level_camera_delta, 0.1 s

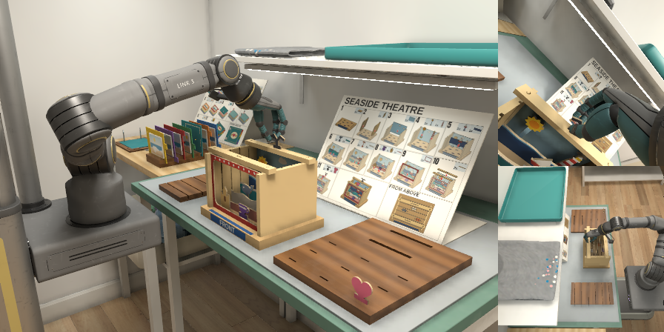R 50 236 1023, 17 98 12, 82 -20 53, 9, tips 11 28 104, 18 49 105, 3 49 105. Base. Camera 445, -1 29 96, 100 2 0

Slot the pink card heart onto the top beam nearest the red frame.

R501477500500500500499t500500500i500500500m500500500
